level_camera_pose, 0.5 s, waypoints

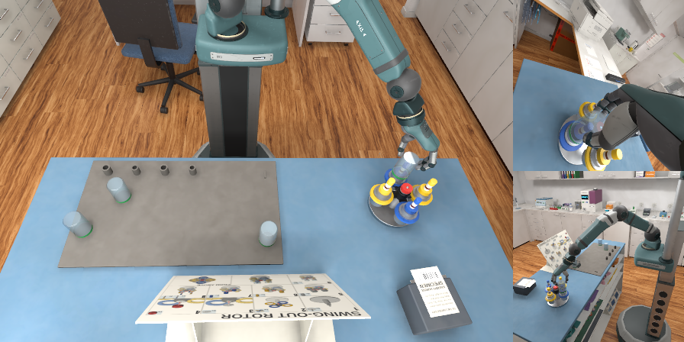R 471 683 523, 0 100 -1, 76 0 -65, 41, tips 15 19 124, 22 75 125, 4 76 125. Base. Camera 862, 3 83 56, 100 -4 0
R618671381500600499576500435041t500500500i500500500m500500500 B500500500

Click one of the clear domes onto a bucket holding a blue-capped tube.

R618673381500600500576500435026t501522495i499486497m500490497
